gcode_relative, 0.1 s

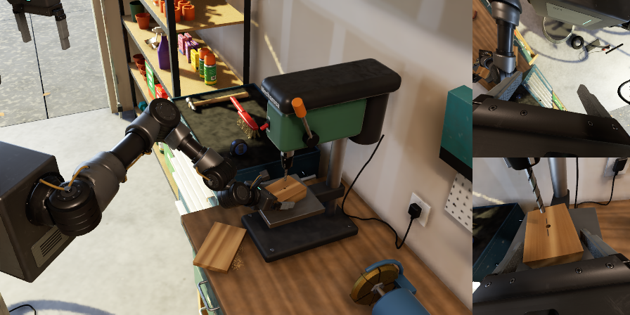R 606 -587 191, 78 -44 -46, -49 -87 0, 109. L 313 -47 745, 0 0 -100, 0 100 0, 110. Camera -540 -912 1187, 75 31 -58, 38 -92 0

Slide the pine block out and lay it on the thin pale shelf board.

T1 G91 G1 X0.0 Y0.0 Z0.0 A0.0 B0.0 C-0.2 S72.9
